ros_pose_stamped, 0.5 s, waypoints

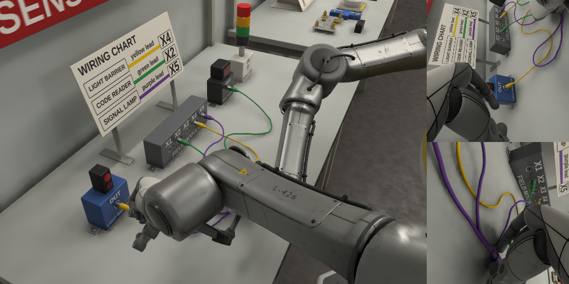R 512 166 6, -27 -51 -82, 88 -47 0, 7, tips 17 34 122, 18 69 124, 7 47 80, -11 43 71. L 617 465 192, 45 21 -87, -42 91 0, 12, tips 16 -31 122, 18 -71 124, 7 -47 80, -11 -44 71. Camera 336 808 731, 30 -72 -62, -93 -38 0
right_pose: {position: {x: 0.5115, y: 0.1664, z: 0.0065}, orientation: {x: 0.817, y: 0.492, z: -0.258, w: 0.158}}
right_gripper: {position: 0.0073}
right_thumb: {thumb_x: 0.0170, thumb_y: 0.0345, thumb_z: 0.1225}
right_index: {index_x: 0.0180, index_y: 0.0689, index_z: 0.1239}
right_middle: {middle_x: 0.0071, middle_y: 0.0471, middle_z: 0.0799}
right_ring: {ring_x: -0.0106, ring_y: 0.0433, ring_z: 0.0709}
left_pose: {position: {x: 0.6172, y: 0.4648, z: 0.1918}, orientation: {x: -0.207, y: 0.944, z: 0.056, w: 0.250}}
left_gripper: {position: 0.0121}
left_thumb: {thumb_x: 0.0164, thumb_y: -0.0306, thumb_z: 0.1221}
left_index: {index_x: 0.0181, index_y: -0.0708, index_z: 0.1236}
left_middle: {middle_x: 0.0066, middle_y: -0.0471, middle_z: 0.0798}
left_ring: {ring_x: -0.0109, ring_y: -0.0436, ring_z: 0.0712}

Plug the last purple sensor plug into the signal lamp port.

right_pose: {position: {x: 0.5104, y: 0.1665, z: 0.0035}, orientation: {x: 0.816, y: 0.493, z: -0.259, w: 0.157}}
right_gripper: {position: 0.0000}
right_thumb: {thumb_x: 0.0176, thumb_y: 0.0403, thumb_z: 0.1216}
right_index: {index_x: 0.0181, index_y: 0.0653, index_z: 0.1232}
right_middle: {middle_x: 0.0070, middle_y: 0.0473, middle_z: 0.0793}
right_ring: {ring_x: -0.0106, ring_y: 0.0432, ring_z: 0.0710}
left_pose: {position: {x: 0.6175, y: 0.4650, z: 0.1916}, orientation: {x: -0.207, y: 0.944, z: 0.056, w: 0.250}}
left_gripper: {position: 0.0118}
left_thumb: {thumb_x: 0.0168, thumb_y: -0.0307, thumb_z: 0.1221}
left_index: {index_x: 0.0179, index_y: -0.0709, index_z: 0.1235}
left_middle: {middle_x: 0.0065, middle_y: -0.0465, middle_z: 0.0799}
left_ring: {ring_x: -0.0109, ring_y: -0.0437, ring_z: 0.0714}
